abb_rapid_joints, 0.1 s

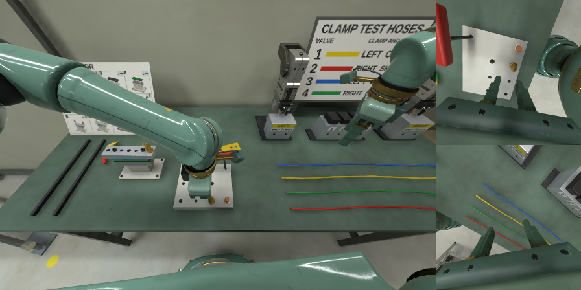R joints 110 80 -92 114 -126 122 -50, 401 -404 201, 0 -1 -100, 69 -72 0, 61. L joints 113 11 -111 122 116 -80 34, 322 15 101, 0 1 -100, -100 10 0, 33. Torso joints 321. Base. Camera 149 -8 502, 63 -6 -77, -9 -100 0
T_ROB_R: MoveAbsJ [109.9,79.5,-92.3,114.4,-126.1,121.6,-50.4], vmax, fine, tool0;
T_ROB_R: g_MoveTo 60.9;
T_ROB_L: MoveAbsJ [112.6,11.3,-111.1,121.8,116.4,-79.9,34.2], vmax, fine, tool0;
T_ROB_L: g_MoveTo 32.8;
Set_torso [320.7];
Set_base [0.0,0.0,0.0];

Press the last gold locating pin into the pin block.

T_ROB_R: MoveAbsJ [109.8,79.5,-92.3,114.4,-126.0,121.6,-50.4], vmax, fine, tool0;
T_ROB_L: MoveAbsJ [111.4,7.9,-111.3,121.3,114.3,-78.7,37.2], vmax, fine, tool0;
Set_base [-0.1,0.0,0.0];
